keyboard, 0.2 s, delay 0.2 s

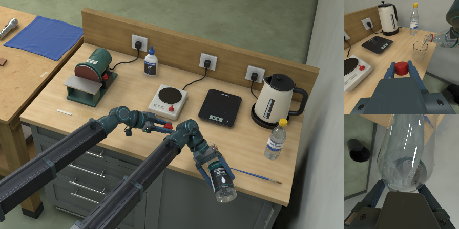R 287 1280 942, 61 62 -50, 74 -66 9, 75. L 88 1252 1174, 83 50 24, 28 0 -96, 34. Camera 1397, 5 71 71, 100 -8 0

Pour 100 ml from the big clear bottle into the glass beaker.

R> x10 L> x34
